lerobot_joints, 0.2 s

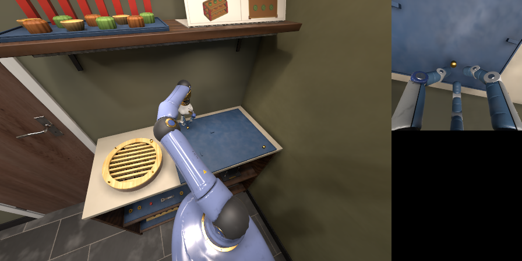R joints -27 67 -73 64 62 86 -108, 646 -32 932, 0 0 -100, 25 97 0, 28, tips 0 -22 147, 19 11 147, -19 11 147. Torso joints 506. Base. Camera 16 124 1531, 65 -23 -73, -33 -94 0
{"j1.pos": -27.3, "j2.pos": 67.1, "j3.pos": -73.3, "j4.pos": 64.0, "j5.pos": 62.2, "j6.pos": 86.3, "j7.pos": -107.6, "grip.pos": 20, "thumb_x.pos": 0.0, "thumb_y.pos": -21.9, "thumb_z.pos": 146.5, "index_x.pos": 19.3, "index_y.pos": 11.0, "index_z.pos": 146.6, "middle_x.pos": -19.1, "middle_y.pos": 11.3, "middle_z.pos": 146.8, "t1.pos": 506.5, "forward.pos": 0.0, "left.pos": 0.0, "turn_left.pos": 0.0}

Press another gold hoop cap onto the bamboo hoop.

{"j1.pos": -26.2, "j2.pos": 69.1, "j3.pos": -71.8, "j4.pos": 64.8, "j5.pos": 63.4, "j6.pos": 83.4, "j7.pos": -109.0, "grip.pos": 20, "thumb_x.pos": 0.0, "thumb_y.pos": -22.1, "thumb_z.pos": 146.5, "index_x.pos": 19.6, "index_y.pos": 11.2, "index_z.pos": 146.7, "middle_x.pos": -19.4, "middle_y.pos": 11.2, "middle_z.pos": 146.9, "t1.pos": 506.7, "forward.pos": -0.1, "left.pos": 0.2, "turn_left.pos": 0.0}
